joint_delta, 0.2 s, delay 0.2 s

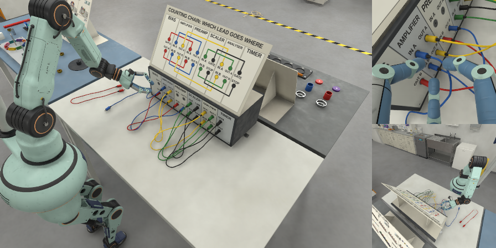R joints -18 25 128 -103 59 -54, 490 -52 144, 59 -67 -46, -65 -6 -75, 30, tips 0 -23 147, 20 11 147, -20 11 146. Torso joints 280. Base. Camera -142 -852 925, 52 46 -72, 66 -75 0

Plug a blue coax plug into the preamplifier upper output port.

R431585360778627579499t500499500i500500500m500501500 B500500500
